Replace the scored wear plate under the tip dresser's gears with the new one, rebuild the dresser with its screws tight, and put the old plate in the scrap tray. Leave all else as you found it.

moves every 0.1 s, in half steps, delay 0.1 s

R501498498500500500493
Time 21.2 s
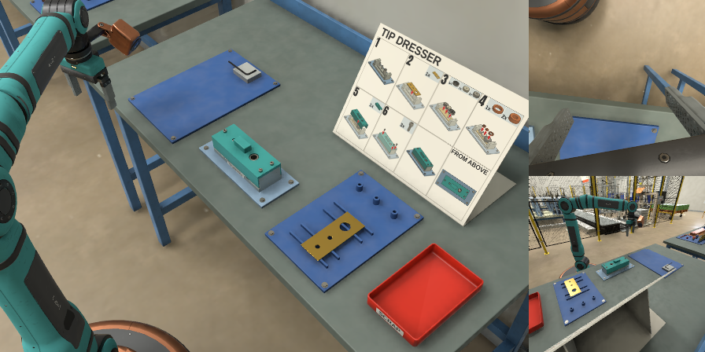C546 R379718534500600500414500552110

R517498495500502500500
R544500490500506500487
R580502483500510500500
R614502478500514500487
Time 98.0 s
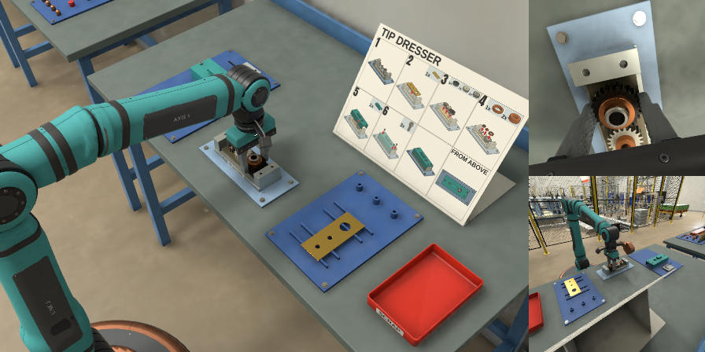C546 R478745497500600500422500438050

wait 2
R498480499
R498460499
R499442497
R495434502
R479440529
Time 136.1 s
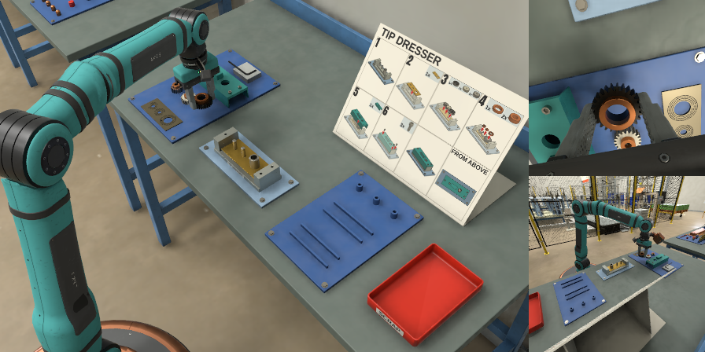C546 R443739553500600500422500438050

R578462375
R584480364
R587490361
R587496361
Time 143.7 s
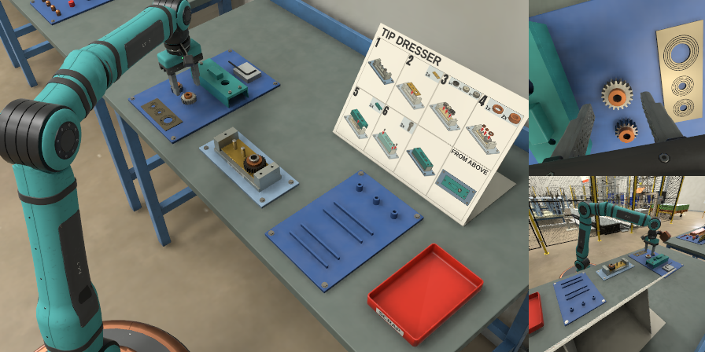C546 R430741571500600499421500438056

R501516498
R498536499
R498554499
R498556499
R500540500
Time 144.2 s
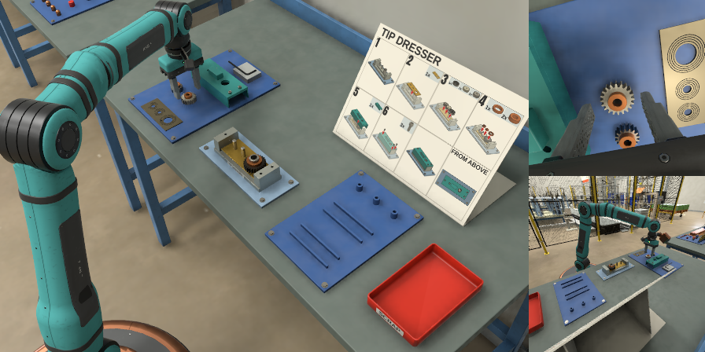C546 R430746571500600499421500438056

hold
hold
hold
R499498497502500501469
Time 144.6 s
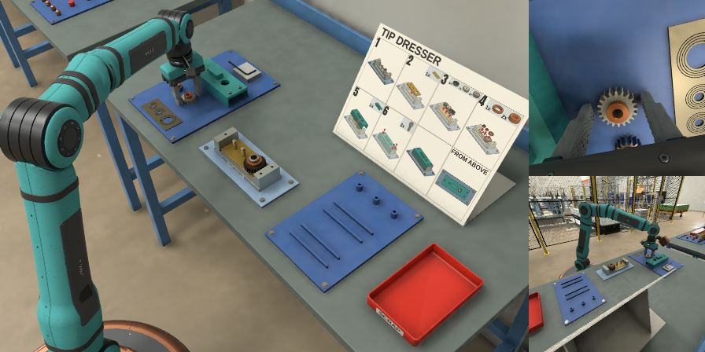C546 R430751572500600499421500438056

hold
hold
hold
hold
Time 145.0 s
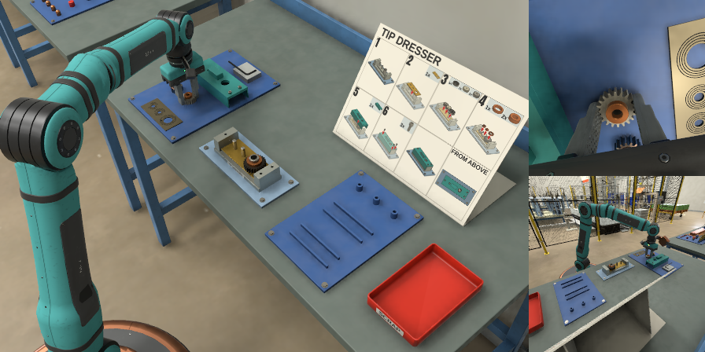C546 R430751572500600500421500438037

hold
R502468494
R506438489
R519408471
R534396446
R556414414
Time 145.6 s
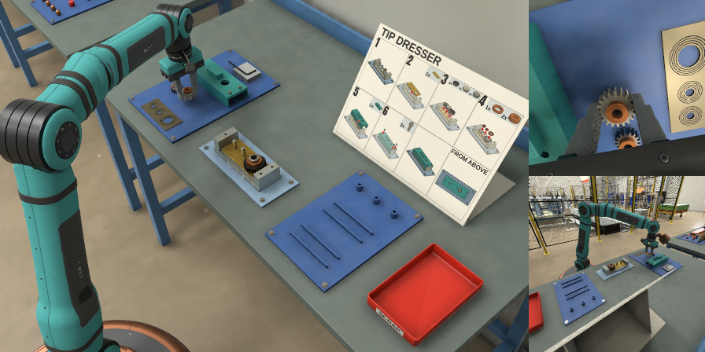C546 R430744570500600500422500438037

R574440384
R585468365
R591484356
R592494352
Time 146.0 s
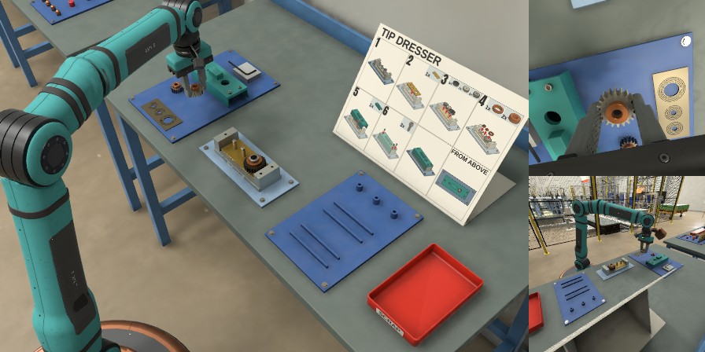C546 R440734555499600501421500438037

R592498352
R593498350
R593498350
R592498352
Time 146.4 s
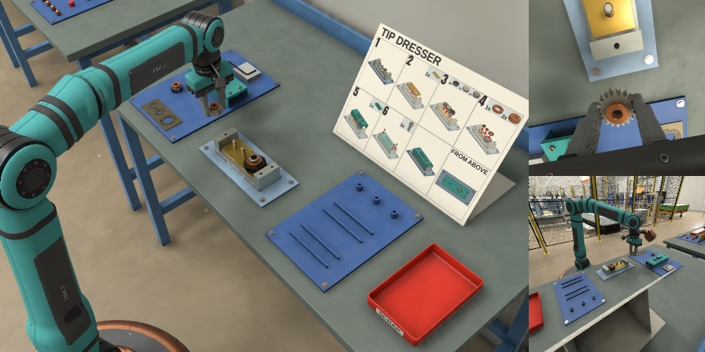C546 R455733532499600501422500438037

R587500361
R567512392
R545520427
R524522462
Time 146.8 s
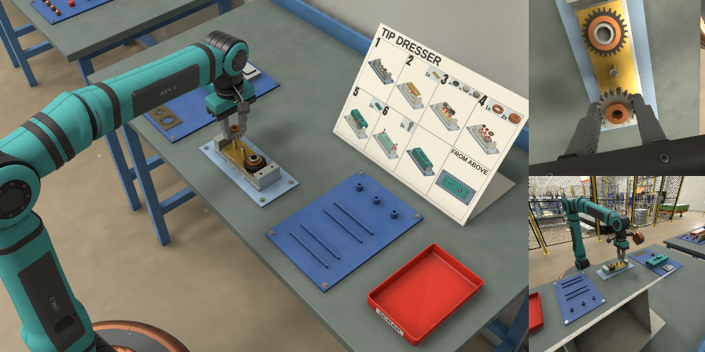C546 R468733511499600501421500438037

R510512482
hold
hold
hold
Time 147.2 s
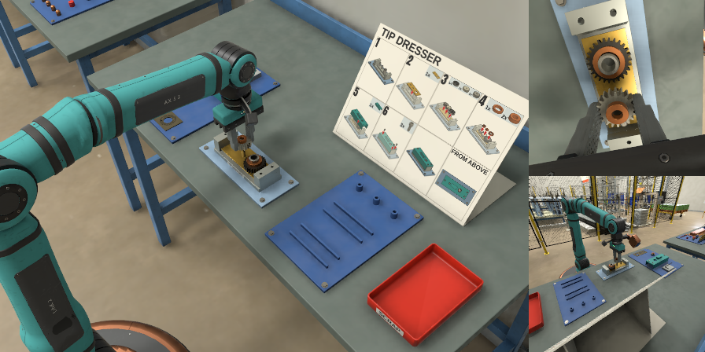C546 R472736506500600500421500438037

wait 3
R496498499
hold
hold
R498500499
R498506499
R498510499
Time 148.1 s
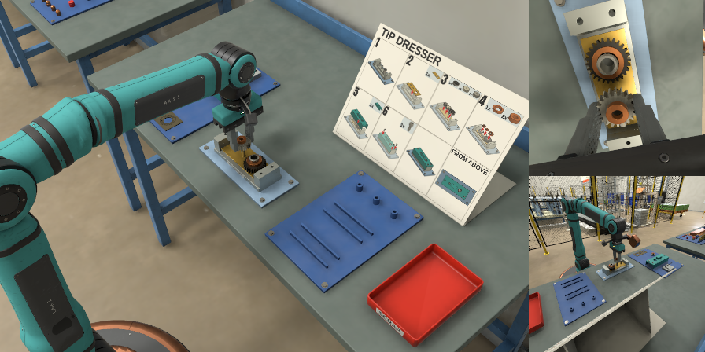C546 R471736506500600500421500438037

R498512499
R498512499
R498512499
R498512499
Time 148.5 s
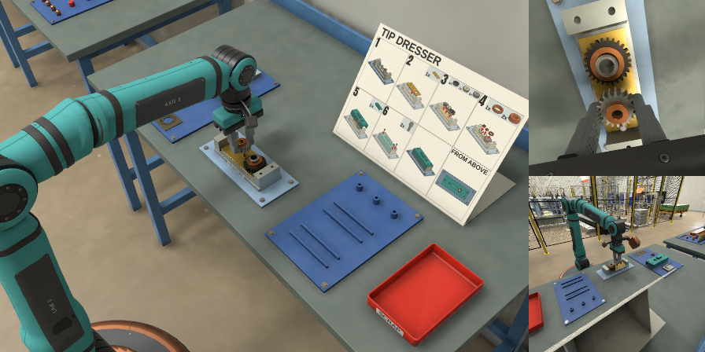C546 R471739506500600500421500438037

R498512499
R499512497
R499512497
R499512497
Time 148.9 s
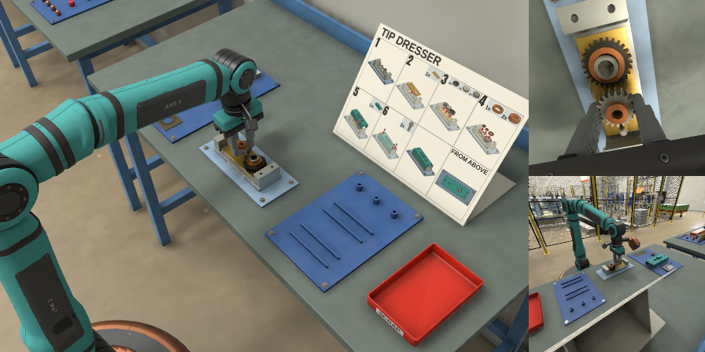C546 R471741506500600500421500438037

R498514499
R498514499
R498514499
R498512499
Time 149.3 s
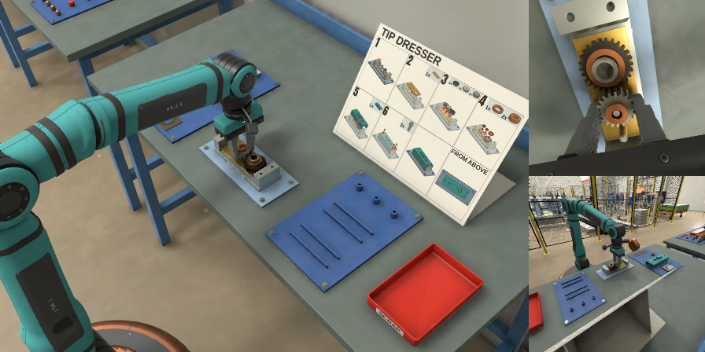C546 R471743506500600500421500438037

R498512499
R498510499
hold
hold
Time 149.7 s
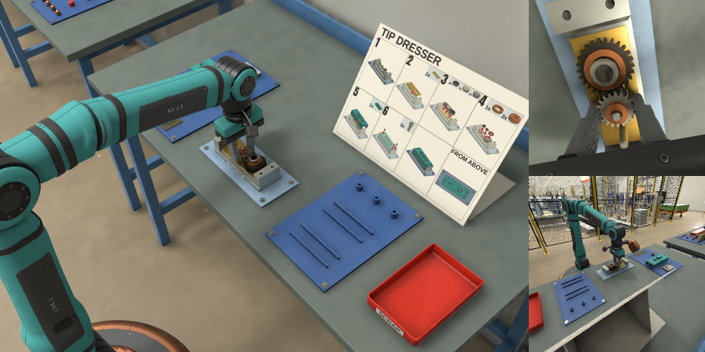C546 R471746506500600500421500438037

hold
R499500497500500500516
hold
hold
hold
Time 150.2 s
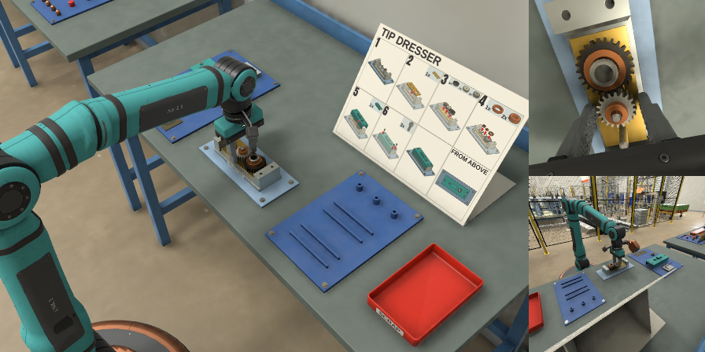C546 R471746506500600500421500438053

R498486499
R498466499
R496444505
R490430511
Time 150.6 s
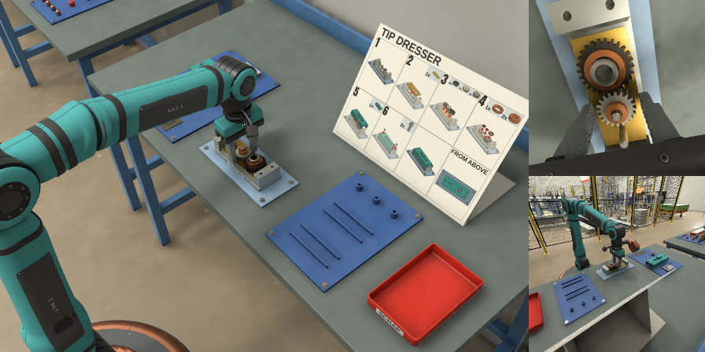C546 R471744506500600500421500438053

R473434539
R448456575
R426478610
R412492630
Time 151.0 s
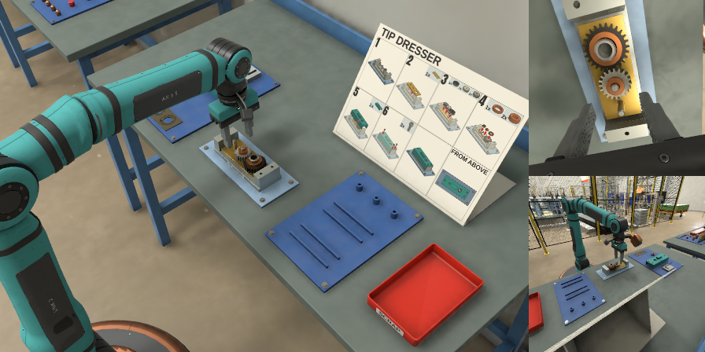C546 R468735511500600500421500438053

R406498636
R404496640
R402498640502500501497
R404498640
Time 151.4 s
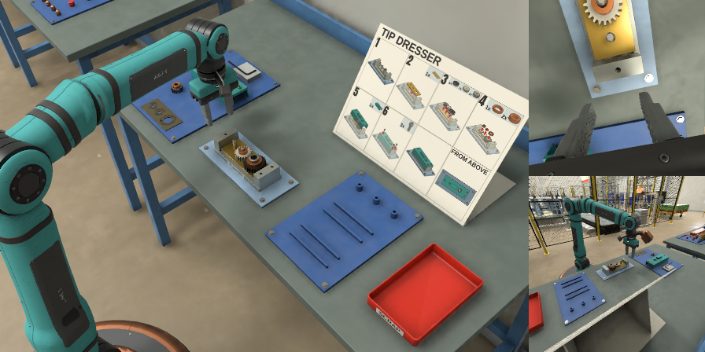C546 R455734532500600499421500438053

R404500640
R404500640
R404500640
R404500640
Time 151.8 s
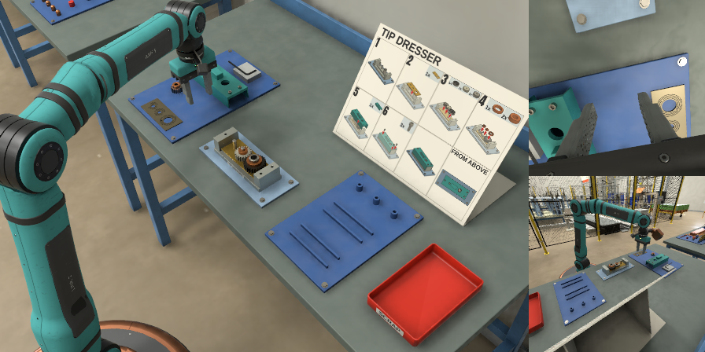C546 R440734554500600500421500438050

R408504635
R414512625
R431526599
R455538563
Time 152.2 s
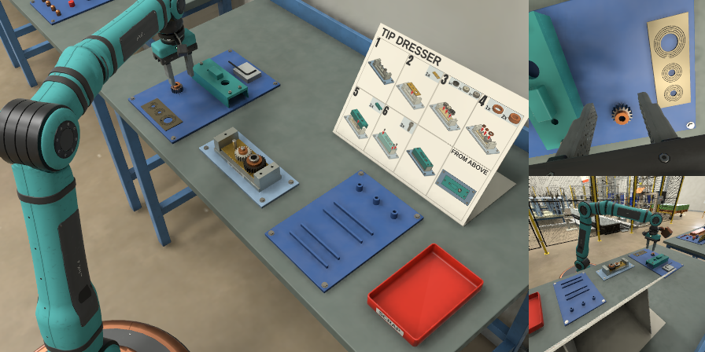C546 R425735576500600500421500438050

R476540532
hold
hold
R501502498500500500500
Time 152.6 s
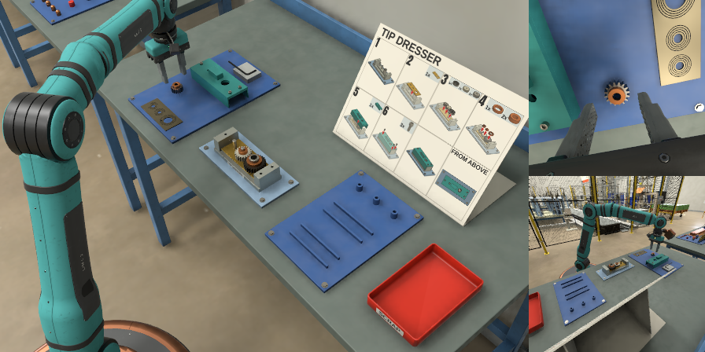C546 R420741584500600500421500438050

hold
R501498498
hold
hold
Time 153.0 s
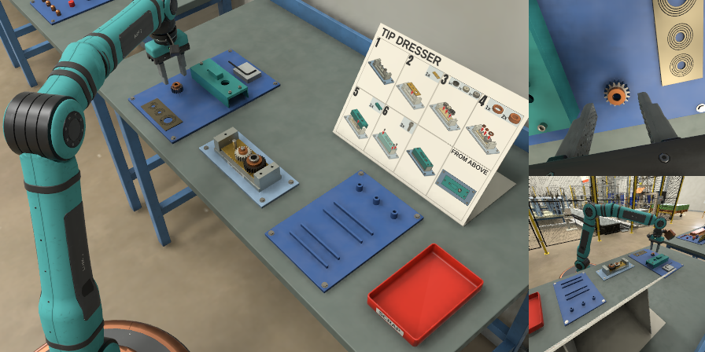C546 R420741584500600500421500438050

hold
R503496497
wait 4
R499518496
R499538496
